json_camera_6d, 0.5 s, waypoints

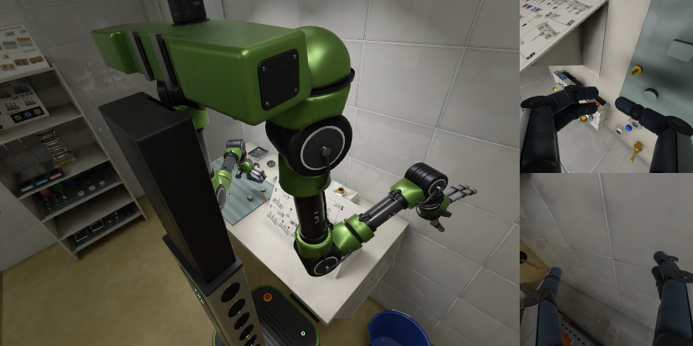R 611 116 783, 88 16 45, 33 -88 -34, 126, tips 0 -75 146, 12 74 147, -12 74 147. L 10 46 1275, 69 69 22, -47 20 86, 21, tips 0 20 130, 12 -18 131, -12 -18 131. Base. Camera 939, -12 -78 -61
{"right": {"position": [0.611, 0.116, 0.783], "rotation": [-0.344, -0.444, 0.827, 0.328, -0.882, -0.337], "gripper": 0.126, "thumb": [0.000, -0.075, 0.146], "index": [0.012, 0.074, 0.147], "middle": [-0.012, 0.074, 0.147]}, "left": {"position": [0.010, 0.046, 1.275], "rotation": [-0.548, 0.697, -0.461, -0.468, 0.201, 0.861], "gripper": 0.021, "thumb": [0.000, 0.020, 0.130], "index": [0.012, -0.018, 0.131], "middle": [-0.012, -0.018, 0.131]}, "base": [0.000, 0.000, 0.000]}

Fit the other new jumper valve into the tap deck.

{"right": {"position": [0.611, 0.116, 0.783], "rotation": [-0.344, -0.444, 0.827, 0.329, -0.882, -0.337], "gripper": 0.126, "thumb": [0.000, -0.075, 0.146], "index": [0.012, 0.074, 0.147], "middle": [-0.012, 0.074, 0.147]}, "left": {"position": [0.013, 0.071, 1.293], "rotation": [-0.979, 0.204, 0.022, -0.088, -0.516, 0.852], "gripper": 0.021, "thumb": [0.000, 0.019, 0.130], "index": [0.012, -0.018, 0.131], "middle": [-0.012, -0.018, 0.131]}, "base": [0.000, 0.000, 0.000]}
